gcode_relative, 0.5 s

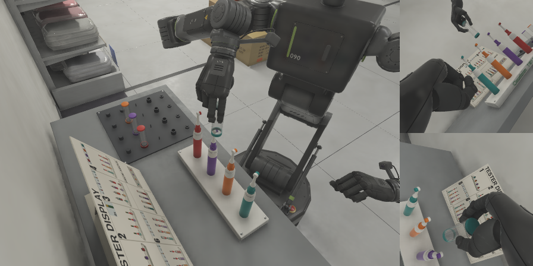R 502 -78 324, 2 0 -100, 94 33 1, 22, tips 14 27 124, 23 64 125, 6 64 125, -10 43 56, -22 42 51. L 388 250 117, 55 -57 -61, -25 58 -77, 0, tips 35 -65 102, 21 -42 64, 6 -40 64, -10 -38 59, -22 -37 55. Base. Camera 916 159 741, -57 -40 -72, -59 80 2

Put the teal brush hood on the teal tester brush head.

T1 G91 G1 X21.2 Y96.1 Z-0.1 A0.0 B0.0 C0.0 S6.9
T1 M100 (thumb) -0.3 3.9 -1.7
T1 M100 (index) -0.2 -1.5 -0.7
T1 M100 (middle) 0.0 -1.6 -1.0
T2 G91 G1 X0.2 Y0.3 Z-0.2
